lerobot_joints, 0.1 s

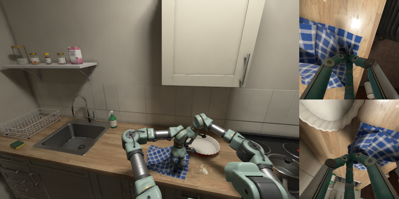R joints 97 -4 -81 52 -115 90 57, 635 136 131, 23 37 -90, -89 46 -4, 0, tips 0 -6 148, 10 6 148, -4 4 148. L joints 108 39 -100 110 -109 104 -107, 462 175 77, -1 0 -100, -80 -60 1, 3, tips 0 9 147, 8 -5 148, -9 -4 146. Torso joints 324. Camera -209 175 786, 90 23 -37, 23 -97 -3
{"right_j1.pos": 97.5, "right_j2.pos": -3.5, "right_j3.pos": -80.7, "right_j4.pos": 52.3, "right_j5.pos": -115.1, "right_j6.pos": 89.8, "right_j7.pos": 56.6, "right_grip.pos": 0, "right_thumb_x.pos": 0.0, "right_thumb_y.pos": -5.5, "right_thumb_z.pos": 148.3, "right_index_x.pos": 10.3, "right_index_y.pos": 5.8, "right_index_z.pos": 147.8, "right_middle_x.pos": -4.4, "right_middle_y.pos": 3.9, "right_middle_z.pos": 147.8, "left_j1.pos": 108.0, "left_j2.pos": 38.9, "left_j3.pos": -100.5, "left_j4.pos": 109.6, "left_j5.pos": -109.3, "left_j6.pos": 104.3, "left_j7.pos": -107.0, "left_grip.pos": 2, "left_thumb_x.pos": 0.0, "left_thumb_y.pos": 8.5, "left_thumb_z.pos": 147.3, "left_index_x.pos": 8.0, "left_index_y.pos": -5.5, "left_index_z.pos": 147.9, "left_middle_x.pos": -8.7, "left_middle_y.pos": -4.0, "left_middle_z.pos": 145.6, "t1.pos": 324.3}

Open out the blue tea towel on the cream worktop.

{"right_j1.pos": 97.5, "right_j2.pos": -3.6, "right_j3.pos": -80.7, "right_j4.pos": 52.2, "right_j5.pos": -115.1, "right_j6.pos": 89.8, "right_j7.pos": 56.5, "right_grip.pos": 7, "right_thumb_x.pos": 0.0, "right_thumb_y.pos": 11.4, "right_thumb_z.pos": 138.4, "right_index_x.pos": -9.8, "right_index_y.pos": -5.8, "right_index_z.pos": 135.6, "right_middle_x.pos": 14.2, "right_middle_y.pos": -7.9, "right_middle_z.pos": 134.4, "left_j1.pos": 108.3, "left_j2.pos": 40.1, "left_j3.pos": -102.3, "left_j4.pos": 104.6, "left_j5.pos": -109.3, "left_j6.pos": 104.3, "left_j7.pos": -113.4, "left_grip.pos": 2, "left_thumb_x.pos": 0.0, "left_thumb_y.pos": -6.3, "left_thumb_z.pos": 139.3, "left_index_x.pos": -11.1, "left_index_y.pos": 6.3, "left_index_z.pos": 134.6, "left_middle_x.pos": 6.4, "left_middle_y.pos": 3.6, "left_middle_z.pos": 136.2, "t1.pos": 324.3}
